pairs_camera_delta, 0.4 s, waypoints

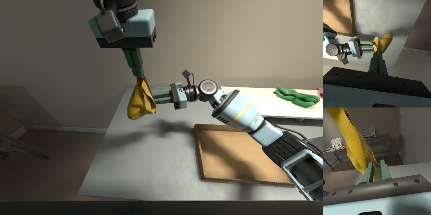R -28 -34 467, -99 15 4, -8 -71 70, 20. L -62 -97 303, 8 56 82, -99 -7 14, 2. Base. Head 0 46. Camera 571, 0 -70 -72

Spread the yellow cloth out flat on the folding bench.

R: position x=+1 y=+0 z=+0 rotation rx=+0.0 ry=+0.4 rz=+0.0 grip=-5 | L: position x=+0 y=+0 z=+0 rotation rx=-0.2 ry=+0.0 rz=-0.2 grip=-2 | base forward=+0 left=-1 turn_left=+0.0 | head pan=-0.4 tilt=+0.1
